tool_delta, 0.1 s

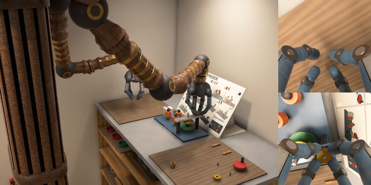R 317 709 1526, 0 100 0, 84 1 -54, 24, tips 0 -22 178, 21 0 177, 0 21 177, -22 -1 177. L -31 719 1786, 0 100 0, -75 0 -66, 33, tips 0 26 178, 27 0 179, 0 -26 178, -27 0 179. Base. Camera 826, 0 36 93, 100 1 0

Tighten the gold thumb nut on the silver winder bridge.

R499500500499500549485t500510495i485501492m498485491r514500493 L500500500t500500500i500500501m500500500r501500500 B500500500
